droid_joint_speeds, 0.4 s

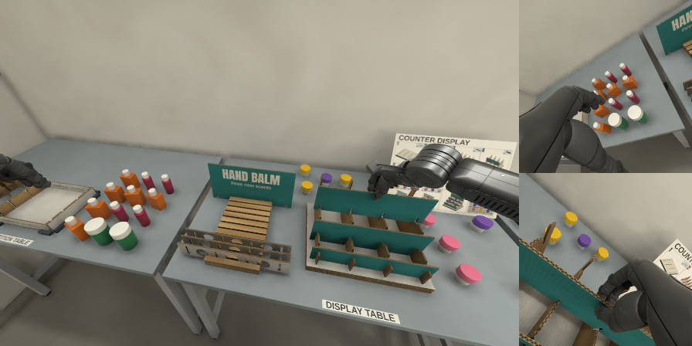R joints 87 74 -90 108 58 -62 53, 494 -385 1056, 3 -1 -100, 98 -19 3, 0, tips 15 38 124, 24 54 125, 6 52 125, -10 43 56, -22 42 51. L joints 68 96 -41 118 90 -78 25, 358 429 1215, 0 0 -100, -100 0 0, 96, tips 15 12 123, 21 -106 124, 4 -106 125, -13 -107 122, -28 -104 102. Torso joints 387. Base. Head -3 39. Camera 76 -5 1491, 78 -5 -62, -6 -100 0

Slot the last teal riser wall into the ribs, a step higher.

[-0.05, -0.01, -0.02, -0.01, -0.05, 0.05, 0.04, 1.00, 0.000, 0.000, 0.000, 0.000, 0.000, 0.000, 0.000, 0.000, 0.000, 0.000, 0.000, 0.000, 0.000, 0.000, 0.000, 0.00, 0.00, 0.00, 0.00, 0.00, 0.00, 0.00, 0.00, 0.000, 0.000, 0.000, 0.000, 0.000, 0.000, 0.000, 0.000, 0.000, 0.000, 0.000, 0.000, 0.000, 0.000, 0.000, 0.000, 0.000, 0.000, 0.000, 0.00, 0.00]
